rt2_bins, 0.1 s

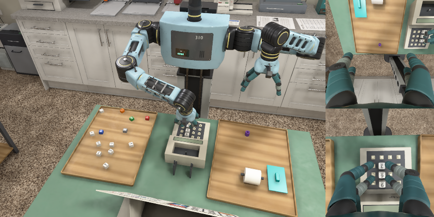R 383 34 85, -41 0 -91, 0 100 0, 22, tips 19 -20 131, 19 19 131, -19 20 131, -19 -20 131. L 357 314 300, 0 0 -100, 0 -100 0, 112, tips 19 66 131, 19 -66 131, -19 -66 131, -19 66 131. Base. Camera 1225 159 909, -73 -20 -66, -24 97 -4

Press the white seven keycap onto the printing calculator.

0 135 114 128 128 127 128 195 128 128 128 128 128 128 128 128 128 128 127 128 128 128 128 128 128 128 0 128 128 128 128 128 128 128 128 128 128 128 128 128 128 128
